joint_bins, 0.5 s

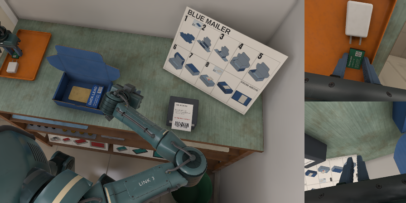R joints 74 44 -94 120 33 -79 86, 492 -147 129, 64 -3 -77, 4 100 -1, 10. L joints 86 63 -117 70 -80 60 -156, 466 494 16, 0 0 -100, -32 95 0, 34. Torso joints 419. Base. Camera 146 -380 984, 36 17 -92, 44 -90 1

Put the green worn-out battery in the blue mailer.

128 128 128 128 128 128 128 23 139 135 130 139 123 139 133 73 128 128 128 128
